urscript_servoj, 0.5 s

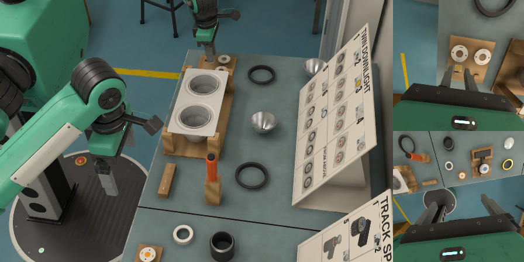R joints 115 75 -83 115 -69 115 -135, 432 -407 1119, 0 0 -100, 0 -100 0, 110. L joints 45 56 -47 124 -112 103 -126, 476 281 834, 7 0 -100, -3 -100 0, 28. Torso joints 550. Base. Camera 738 -957 1868, -18 65 -74, 98 19 -6
servoj([2.0081, 1.3023, -1.4449, 2.0083, -1.2091, 2.0058, -2.3481]) # right
rq_move(0) # right
servoj([0.7812, 0.9732, -0.8266, 2.1720, -1.9556, 1.7922, -2.1942]) # left
rq_move(189) # left
set_torso([0.550])
set_base([0.000, 0.000, 0.0000])

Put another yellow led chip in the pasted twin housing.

servoj([0.8194, 0.9609, -0.8687, 2.1216, -1.9022, 1.8120, -2.1819]) # left
set_base([0.000, 0.000, -0.0003])
